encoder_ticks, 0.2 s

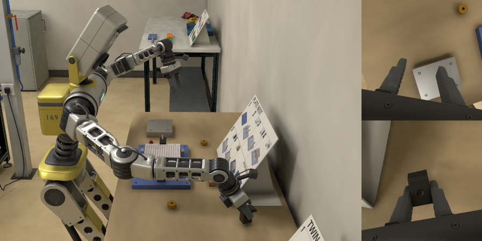R joints 73 50 -65 47 -91 63 -29, 636 -450 46, 49 18 -85, 34 -94 0, 28. L joints 75 74 -47 114 -86 98 11, 415 317 200, 29 -17 -94, -48 -88 0, 50. Torso joints 381. Base. Camera 393 -1592 869, 2 92 -40, 100 -2 1
2882,2617,1306,2580,1011,2763,1715,28,2896,2887,1513,3347,1072,3161,2171,50,381,0,0,2048

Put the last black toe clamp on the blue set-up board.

2881,2682,1303,2726,1017,2811,1735,0,2896,2887,1513,3347,1072,3161,2171,50,381,0,0,2048
